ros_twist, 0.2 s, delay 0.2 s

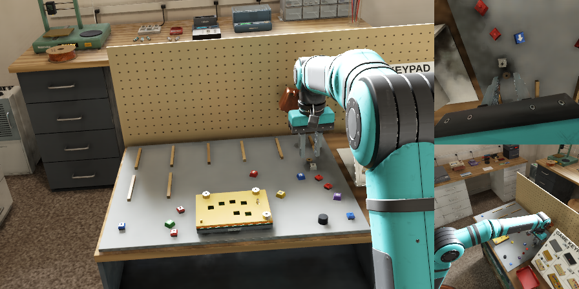R 843 -349 783, 0 1 -100, 32 95 0, 30. Base. Camera -30 287 1412, 81 -34 -49, -42 -91 -6

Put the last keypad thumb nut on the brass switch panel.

twist: {linear: {x: 0.001, y: 0.006, z: -0.037}, angular: {x: 0.03, y: 0.02, z: 0.00}}
gripper: {position: 0.028}
cmd_vel: {linear: {x: 0.000, y: 0.000}, angular: {z: 0.00}}
